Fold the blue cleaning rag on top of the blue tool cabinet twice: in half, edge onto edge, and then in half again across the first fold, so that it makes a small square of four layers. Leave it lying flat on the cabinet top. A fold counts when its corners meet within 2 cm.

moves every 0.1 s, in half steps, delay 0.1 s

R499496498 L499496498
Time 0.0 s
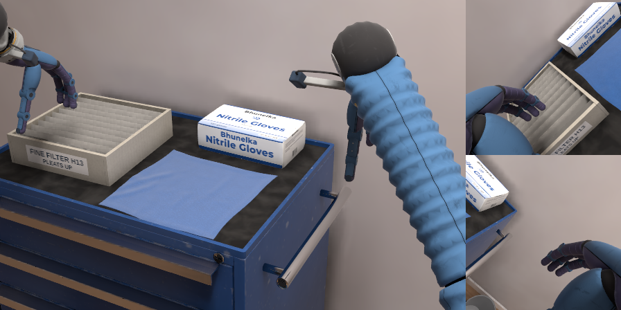C528 R551628488500600500547500588116t515473639i523611642m506611642r489611637e573648374 L408629538500600500453500412116t515527639i523389642m506389642r490388637e285629519

R488498502t500503501i500496500m500496500r500496500 L506498499t500497501i500504500m500504500r500504500
R468500513t500506502i500493500m500493500r500493500 L519500501t500494502i500507500m500507500r500507500
R448502521t500509502i500490500m500490500r500490500 L534502504498502501500t500491502i500510500m500510500r500510500
R434504529498502501500t500510501i500490500m500490500r500490500e490480537 L547504507t500490501i500510500m500510500r500510500
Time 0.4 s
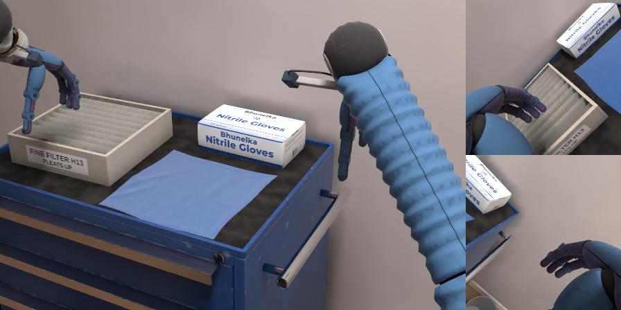C528 R545628491500600500547500588109t515479641i523603642m506604642r489604637e572648378 L412629539500600499453499412109t515521641i523397642m506396642r490396637e288628520

R427506533t500509503i500490500m500489500r500490500e489472538 L551506507t500491503i500511500m500511500r500510500
R424504532498502501500t500509501i500490500m500489500r500490500 L553506506500500500500t500491501i500510500m500511500r500510500
R423506530t500511500i500489500m500489500r500489500 L551506507498502501500t500489500i500510500m500511500r500511500
R426512531498502501500t500509501i500499500m500501500r500494500e483482545 L551512507t499491501i500501500m500499500r500506500
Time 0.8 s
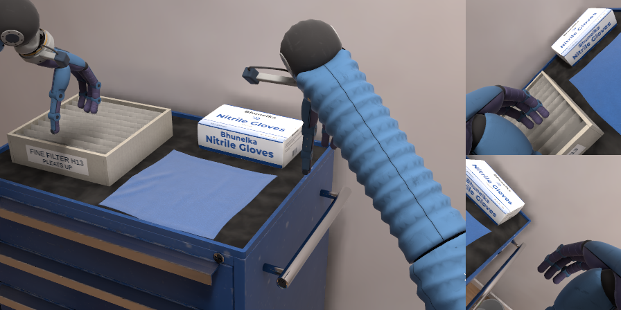C528 R528631499499600498548502588078t515495642i523588642m506588642r490589637e569644387 L424632541498600497452497412079t515506643i523411642m506412642r490411637e299628524

R427514533t500507504i500498500m500501500e483472541 L551512507t499493504i500503500m500499500r500503500
R426512531498500501500t500494500i500498500m500498500r500499500 L550512505500502500500t500506499m500502500r500501500
R425516529499500503500t500497497i500495500r500497500 L550516505t501505496i500505500r500503500
R426522531499502503500t500499496i500496500m500495500e479486545 L548522506498502501500t500502496i500504500m500505500
